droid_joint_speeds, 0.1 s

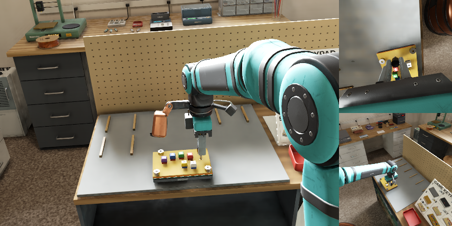R joints 11 10 104 0 66 -78, 721 -121 814, 0 0 -100, -92 38 0, 21. Base. Camera -30 287 1412, 81 -34 -49, -42 -91 -6

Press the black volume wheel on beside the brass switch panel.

[0.00, 0.01, 0.02, 0.00, -0.03, 0.00, 0.87, 0.000, 0.000, 0.00]
